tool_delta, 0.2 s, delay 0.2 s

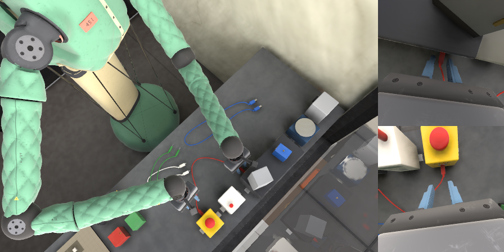R -97 1227 61, 26 94 -22, -64 0 -77, 34. L 114 1285 213, 23 94 -24, -72 0 -69, 29. Base. Camera 1336, -9 95 31, 100 9 0

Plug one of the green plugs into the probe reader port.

R452468479516500456497 L498493466500500500500 B500500500
